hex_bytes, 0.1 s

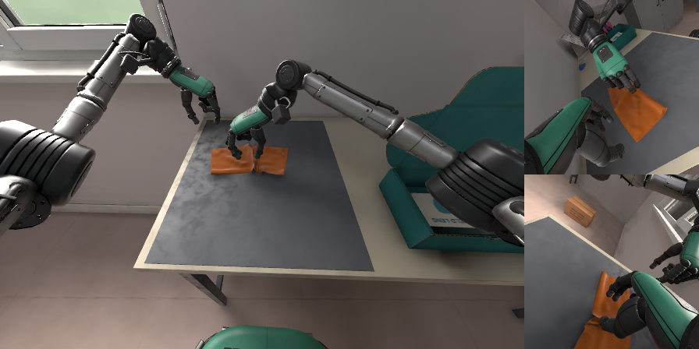R -42 329 376, 1 100 0, -99 1 13, 35, tips 15 22 125, 24 72 125, 6 72 125, -10 40 66, -21 39 59. L -166 284 472, 0 100 -1, -100 0 5, 27, tips 15 -18 124, 15 -76 126, 7 -43 75, -10 -40 67, -22 -38 60. Base. Head 3 34. Camera 394, -1 74 67, 100 1 0

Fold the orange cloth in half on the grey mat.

8087EC80E7FE7F380E9078037C37FE80483D7FD800833800800800800800800800800800800800800800B7E800800800800800800800800800800800800800800800800800800800800
